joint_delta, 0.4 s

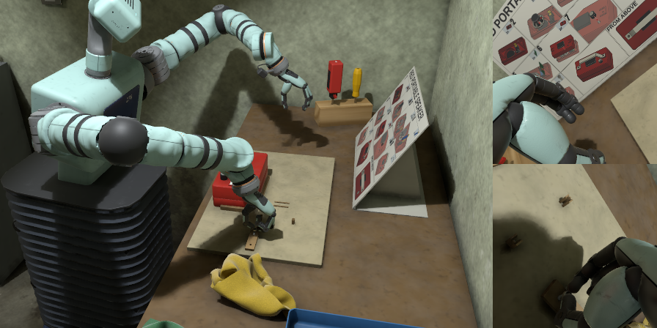R joints 114 56 -108 103 -124 68 -129, 561 -152 29, -23 -15 -96, 97 8 -24, 0, tips 15 28 91, 16 45 92, 6 37 56. L joints 110 87 -86 116 96 -84 96, 557 282 176, 0 -1 -100, -98 -22 0, 41, tips 13 -12 105, 20 -66 105, 6 -66 105. Torso joints 154. Base. Camera 834 -1054 769, -27 82 -50, 95 30 -1

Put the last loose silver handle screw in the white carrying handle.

R544524522555499513513500t501505498i501496498m500501498 L500501500501500500500501t500500500i500499500
